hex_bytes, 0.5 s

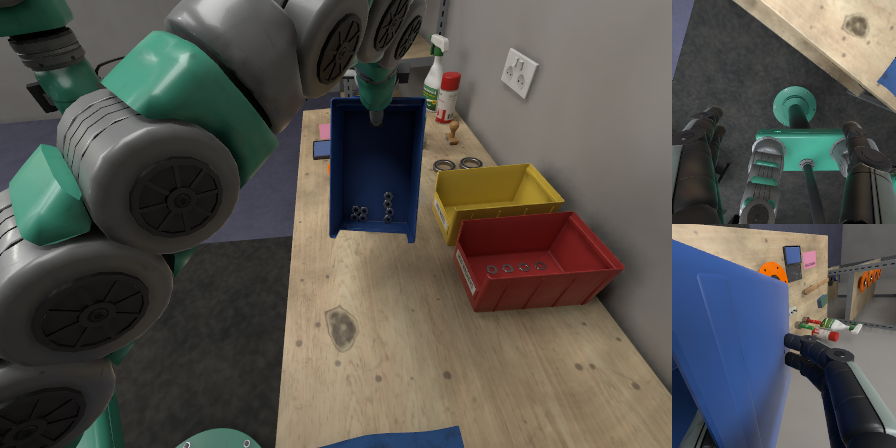R 59 240 547, 10 71 70, 10 -70 70, 0, tips 0 -8 145, 12 7 146, -12 6 146. L -327 233 379, 0 100 0, 54 0 -84, 126, tips 0 75 145, 12 -74 147, -12 -74 147. Camera 1484, -5 70 71, 100 8 0

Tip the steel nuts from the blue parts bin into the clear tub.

7D09048976F2803823FED8008008008008008008008008008007FF800800800800000800800800800800800800800800
